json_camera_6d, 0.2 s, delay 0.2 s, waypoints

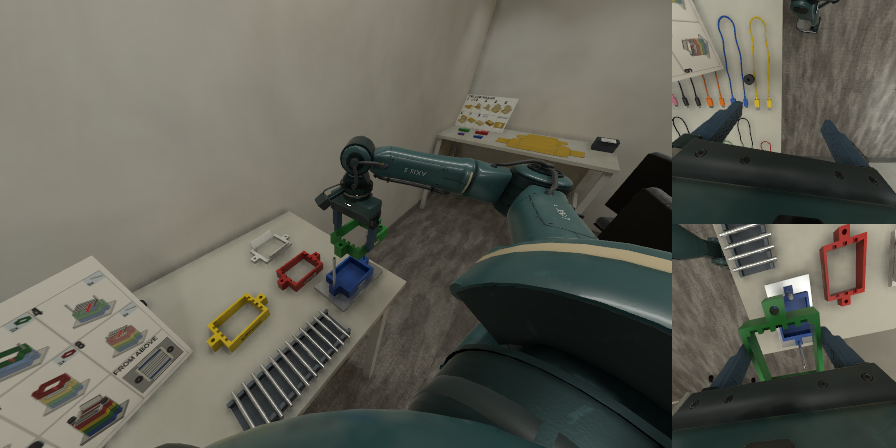R 43 32 563, 0 80 60, -74 -41 54, 91. L -431 448 -4, 0 79 61, 58 49 -64, 110. Base. Head -36 37. Camera 581, 0 -80 -61
{"right": {"position": [0.043, 0.032, 0.563], "rotation": [-0.675, 0.444, -0.590, -0.738, -0.409, 0.537], "gripper": 0.091}, "left": {"position": [-0.431, 0.448, -0.004], "rotation": [0.812, -0.354, 0.465, 0.584, 0.493, -0.645], "gripper": 0.110}, "base": [0.000, 0.000, 0.000], "head": [-0.628, 0.650]}

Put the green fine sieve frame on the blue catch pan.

{"right": {"position": [0.049, 0.040, 0.580], "rotation": [-0.670, 0.451, -0.590, -0.743, -0.407, 0.532], "gripper": 0.076}, "left": {"position": [-0.431, 0.448, -0.004], "rotation": [0.817, -0.351, 0.457, 0.576, 0.497, -0.649], "gripper": 0.110}, "base": [0.000, 0.000, 0.000], "head": [-0.628, 0.650]}
